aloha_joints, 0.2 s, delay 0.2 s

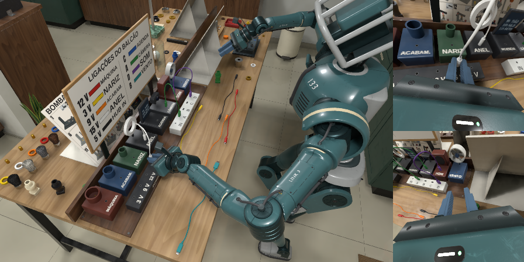R joints 107 84 -108 119 -101 37 16, 511 -315 213, 73 33 -60, 42 -91 0, 27. L joints 71 66 -90 99 -142 22 48, 601 303 93, 81 -26 -52, -31 -95 0, 11. Torso joints 359. Base. Camera 247 817 886, 22 -64 -73, -94 -33 0
[1.243, 1.158, -1.578, 1.735, -2.473, 0.376, 0.833, 0.10, 1.874, 1.469, -1.878, 2.069, -1.767, 0.645, 0.275, 0.24, 0.359, 0.000, 0.000, 0.000]

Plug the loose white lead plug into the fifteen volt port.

[1.203, 1.151, -1.552, 1.725, -2.523, 0.369, 0.870, 0.00, 1.874, 1.469, -1.878, 2.069, -1.768, 0.645, 0.276, 0.24, 0.359, 0.000, 0.000, 0.000]
